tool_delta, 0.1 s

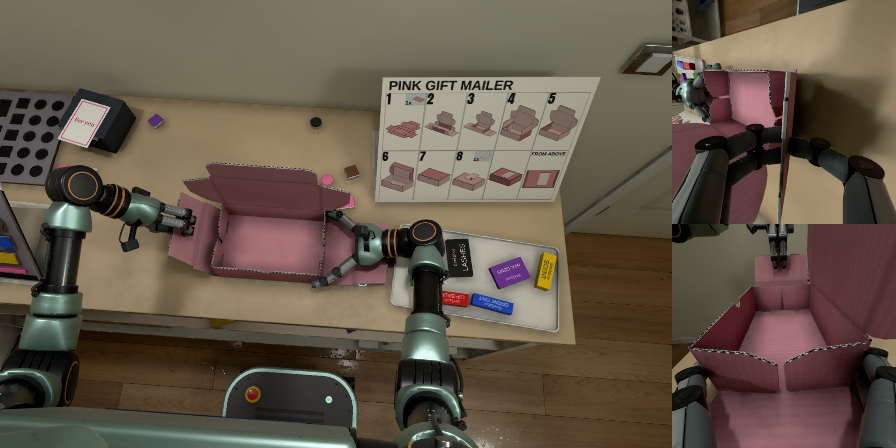R -38 968 305, -95 31 6, 7 0 100, 126, tips 0 -85 139, 12 79 143, -12 79 143. L -306 902 319, 59 81 -5, -81 59 5, 0, tips 0 11 128, 12 -5 130, -12 -5 130. Base. Camera 1004, 0 94 34, 100 0 0

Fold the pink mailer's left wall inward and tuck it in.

R500500501500500500500t500501500i500500500m500499500 L499498501499500500500t500493497i500506497m500505496 B500500500
